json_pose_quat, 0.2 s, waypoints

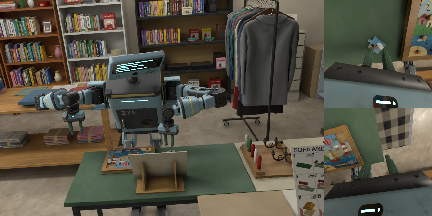R 418 -310 211, -1 0 -100, 2 -100 0, 42. L 362 206 74, 0 0 -100, -30 -95 0, 26. Base. Camera 1976 233 962, -93 -3 -38, -1 100 -6
{"right": {"position": [0.418, -0.310, 0.211], "rotation": [0.002, 1.000, 0.011, -0.004], "gripper": 0.042}, "left": {"position": [0.362, 0.206, 0.074], "rotation": [0.002, 0.989, -0.151, 0.002], "gripper": 0.026}, "base": [0.000, 0.000, 0.000]}

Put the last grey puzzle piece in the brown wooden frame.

{"right": {"position": [0.418, -0.311, 0.211]}, "left": {"position": [0.358, 0.211, 0.071], "rotation": [0.002, 0.987, -0.164, 0.002]}}
